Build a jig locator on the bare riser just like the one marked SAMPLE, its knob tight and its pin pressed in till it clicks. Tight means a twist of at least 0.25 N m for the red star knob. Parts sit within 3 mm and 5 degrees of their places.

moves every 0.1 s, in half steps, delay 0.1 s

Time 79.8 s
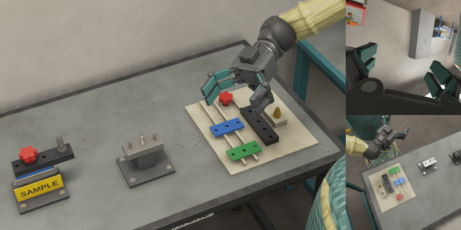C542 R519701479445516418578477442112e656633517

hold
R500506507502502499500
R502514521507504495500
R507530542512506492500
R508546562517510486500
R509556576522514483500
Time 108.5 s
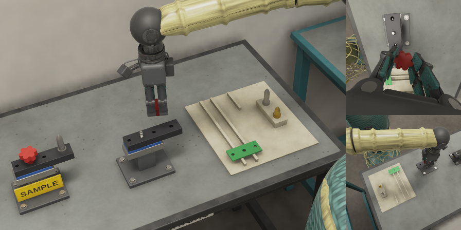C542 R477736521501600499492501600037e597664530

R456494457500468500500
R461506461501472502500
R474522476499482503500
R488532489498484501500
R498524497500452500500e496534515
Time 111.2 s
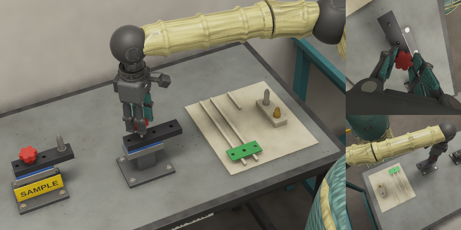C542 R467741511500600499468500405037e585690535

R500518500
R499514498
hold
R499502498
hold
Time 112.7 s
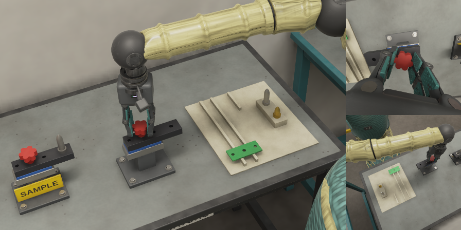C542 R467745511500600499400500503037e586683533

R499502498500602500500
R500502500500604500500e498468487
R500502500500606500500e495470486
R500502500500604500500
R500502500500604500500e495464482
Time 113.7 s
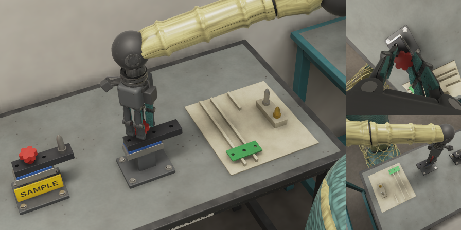C542 R467745511500600500554500584037e585663523

R500500500500604500500e491458470
R500500500500604500500
R500500500500604500500e489458462
R500500500500604500500
R500500500500604500500e485458457
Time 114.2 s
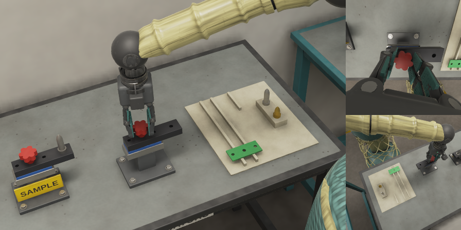C542 R467745511500600499600500499037e582651514

R500498500500604500500
R500498500500604500500e482458449
R500498500500600500500
R500498500500594500500e486476466
R500498500500578500500e494492487
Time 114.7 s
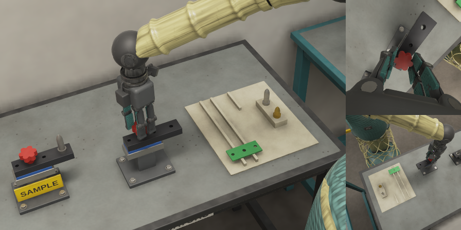C542 R467745511500600499562499422037e577640501

R500498500500542500500
hold
hold
R500498500500500500516
hold
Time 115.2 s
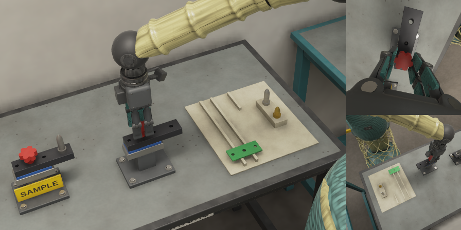C542 R467745511500600499530499405037e576638499

hold
R500500500
hold
R500500500500468500500e507514522
R500500500500424500500e517532546
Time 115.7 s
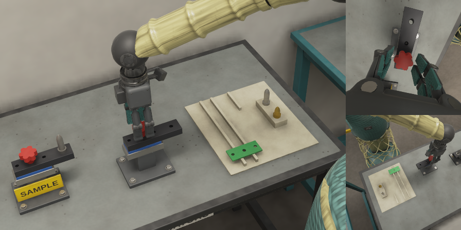C542 R467745511500600499534499406053e576638498

R501502502500402500500
R501502502500396500500e519542553
R498500497500396500500e518546551
R499500498500396500500e517546546
R500502500500396500500e514546541
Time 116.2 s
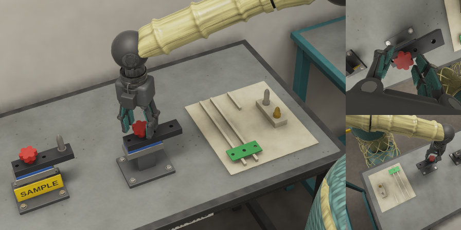C542 R467745511500600499596500472053e581649512

R502502499500396500500e513546540
R500500500500396500500
R500500500500396500500e507544532
R499502498500396500500e507546532
R500502500500396500500e505544528
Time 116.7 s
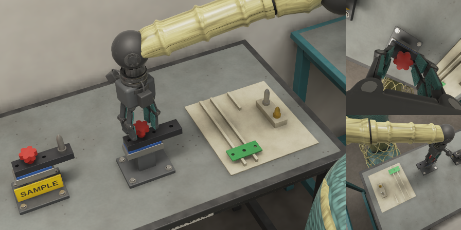C542 R467745511500600499575501566053e584661522

R500500500500396500500e504542524
R501500497500396500500e502540521
R499500498500396500500e502536518
R500502500500396500500e502538518
R500502500500396500500e502538518
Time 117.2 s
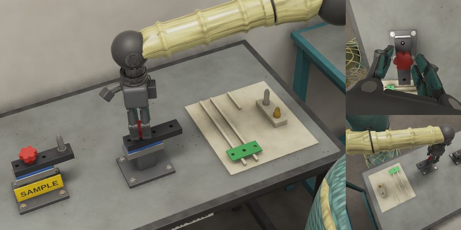C542 R467745511500600499484501599053e585672529

R500500500501396502500e500534514
R500500500501396502500e502532513
R501500497500396500500e498534511
R500500500500398500500e497530509
R500502500500400500500e498528508
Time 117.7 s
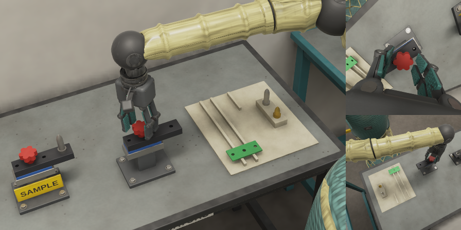C542 R467745511500600499408500539053e586682533

R499500498500400500500e497524507
R499500498500400500500e497526507
R500500500500402500500e497526507
R500500500500402500500e499524506
R502500499500420500500
